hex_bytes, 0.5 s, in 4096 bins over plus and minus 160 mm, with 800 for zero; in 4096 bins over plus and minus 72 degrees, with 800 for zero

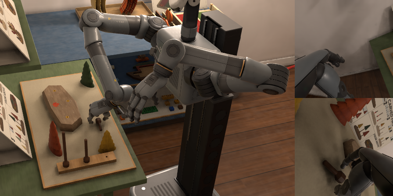R -163 1261 1530, -9 91 41, -97 0 -23, 27, tips 17 17 124, 26 76 125, 6 44 75, -13 40 66. L 32 880 1131, 0 100 0, 73 0 68, 96, tips 17 13 122, 29 -106 123, 6 -107 125, -18 -107 121. Camera 1297, 3 59 80, 100 -5 0

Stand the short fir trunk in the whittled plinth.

82280F8107C76287ADB8E8008008008008008008008008008008008007FF800800800800800000800800800800800800800800800800800800
